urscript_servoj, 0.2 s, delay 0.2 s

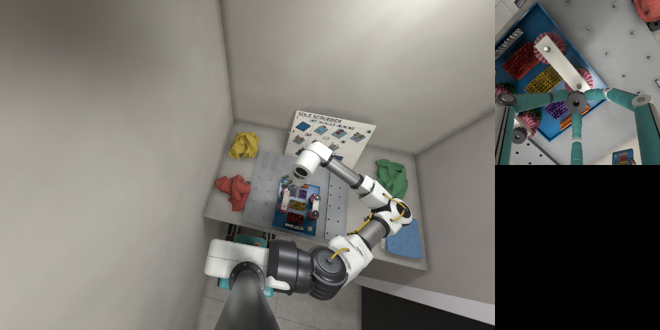R joints 60 52 -63 123 -105 102 -131, 374 -162 949, 0 0 -100, 96 27 0, 24, tips 0 -20 199, 16 8 198, -16 8 198. Torso joints 408. Base. Camera 46 1 1910, 40 7 -92, 16 -99 0
servoj([1.0483, 0.9107, -1.0910, 2.1482, -1.8266, 1.7783, -2.2816])
rq_move(220)
set_thumb([0.000, -0.020, 0.199])
set_index([0.016, 0.008, 0.198])
set_middle([-0.016, 0.008, 0.198])
set_torso([0.408])
set_base([0.000, 0.000, 0.0000])

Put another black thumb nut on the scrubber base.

servoj([1.0405, 0.8967, -1.1349, 2.1534, -1.8562, 1.7459, -2.5312])
rq_move(241)
set_thumb([0.000, -0.001, 0.192])
set_index([-0.004, -0.008, 0.189])
set_middle([0.005, -0.008, 0.189])
set_base([0.000, 0.000, -0.0001])
